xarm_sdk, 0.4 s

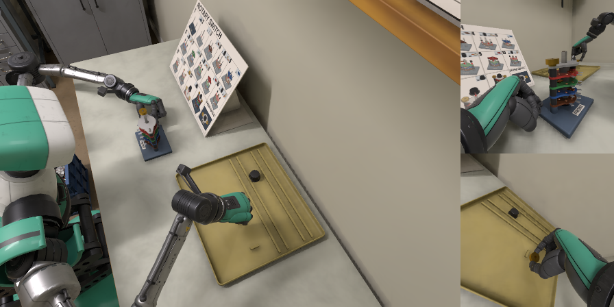R 591 -313 81, 1 0 -100, 100 0 1, 9, tips 15 30 124, 15 64 125, 6 45 63, -10 41 57, -22 41 51. L 517 127 24, 6 -74 -67, -78 39 -49, 0, tips 21 -44 80, 18 -45 124, 6 -43 74, -10 -40 67, -22 -39 60. Base. Camera 432 -577 806, 27 51 -82, 89 -45 2
right.set_servo_cartesian([590.8, -313.2, 81.3, 179.2, -0.1, 90.0])
right.set_gripper_position(83)
right.move_thumb(15.0, 30.0, 124.0)
right.move_index(15.4, 64.2, 125.1)
right.move_middle(6.4, 44.7, 62.9)
right.move_ring(-9.8, 41.0, 56.7)
right.move_little(-21.7, 41.4, 51.0)
left.set_servo_cartesian([517.2, 126.8, 24.3, -143.8, -33.7, -138.4])
left.set_gripper_position(0)
left.move_thumb(21.0, -43.8, 80.3)
left.move_index(17.6, -45.5, 123.6)
left.move_middle(6.0, -43.4, 74.3)
left.move_ring(-9.8, -40.3, 66.5)
left.move_little(-22.4, -39.0, 60.0)
base.move(0.0, 0.0, 0.0)

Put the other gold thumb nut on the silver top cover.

right.set_servo_cartesian([565.2, -235.1, 119.4, 179.0, 0.2, 96.5])
right.set_gripper_position(0)
right.move_thumb(17.0, 41.0, 121.0)
right.move_index(17.0, 53.5, 122.2)
right.move_middle(6.4, 44.8, 62.7)
right.move_ring(-10.3, 42.8, 55.6)
right.move_little(-21.2, 41.0, 51.4)
left.set_servo_cartesian([517.2, 127.1, 24.2, -143.8, -33.7, -138.4])
left.move_thumb(21.1, -43.8, 81.0)
left.move_index(16.7, -47.6, 124.2)
left.move_ring(-9.5, -40.2, 66.3)
left.move_little(-22.4, -39.0, 59.9)
base.move(0.1, 0.0, 0.0)
